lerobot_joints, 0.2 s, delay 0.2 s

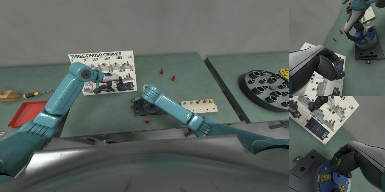R joints 24 11 -52 104 -6 -88 55, 427 -44 103, -1 0 -100, 100 -5 -1, 15, tips 15 31 124, 24 62 125, 6 60 124. L joints 31 29 -31 104 49 -75 -12, 466 138 172, 0 0 -100, -64 76 0, 30, tips 15 -24 124, 24 -70 125, 6 -69 125. Torso joints 458. Base. Camera 96 -6 650, 53 -4 -85, -8 -100 0
{"right_j1.pos": 24.1, "right_j2.pos": 10.6, "right_j3.pos": -51.7, "right_j4.pos": 103.6, "right_j5.pos": -6.2, "right_j6.pos": -87.7, "right_j7.pos": 55.0, "right_grip.pos": 15, "right_thumb_x.pos": 14.5, "right_thumb_y.pos": 31.4, "right_thumb_z.pos": 123.7, "right_index_x.pos": 23.9, "right_index_y.pos": 61.7, "right_index_z.pos": 124.7, "right_middle_x.pos": 6.2, "right_middle_y.pos": 60.0, "right_middle_z.pos": 124.2, "left_j1.pos": 30.9, "left_j2.pos": 29.2, "left_j3.pos": -31.4, "left_j4.pos": 104.1, "left_j5.pos": 49.4, "left_j6.pos": -75.3, "left_j7.pos": -12.3, "left_grip.pos": 32, "left_thumb_x.pos": 15.3, "left_thumb_y.pos": -24.1, "left_thumb_z.pos": 124.4, "left_index_x.pos": 23.9, "left_index_y.pos": -69.5, "left_index_z.pos": 125.3, "left_middle_x.pos": 6.4, "left_middle_y.pos": -69.2, "left_middle_z.pos": 125.0, "t1.pos": 458.3, "forward.pos": 0.0, "left.pos": 0.0, "turn_left.pos": 0.0}

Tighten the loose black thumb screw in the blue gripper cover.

{"right_j1.pos": 25.2, "right_j2.pos": 15.6, "right_j3.pos": -51.7, "right_j4.pos": 105.5, "right_j5.pos": 3.2, "right_j6.pos": -79.7, "right_j7.pos": 43.5, "right_grip.pos": 21, "right_thumb_x.pos": 14.8, "right_thumb_y.pos": 28.1, "right_thumb_z.pos": 123.8, "right_index_x.pos": 23.9, "right_index_y.pos": 64.9, "right_index_z.pos": 124.7, "right_middle_x.pos": 6.2, "right_middle_y.pos": 63.3, "right_middle_z.pos": 123.9, "left_j1.pos": 30.9, "left_j2.pos": 29.2, "left_j3.pos": -31.3, "left_j4.pos": 104.1, "left_j5.pos": 49.5, "left_j6.pos": -75.2, "left_j7.pos": -12.4, "left_grip.pos": 32, "left_thumb_x.pos": 15.3, "left_thumb_y.pos": -23.8, "left_thumb_z.pos": 124.4, "left_index_x.pos": 23.9, "left_index_y.pos": -69.8, "left_index_z.pos": 125.3, "left_middle_x.pos": 6.4, "left_middle_y.pos": -69.7, "left_middle_z.pos": 125.2, "t1.pos": 458.3, "forward.pos": 0.0, "left.pos": 0.0, "turn_left.pos": 0.0}
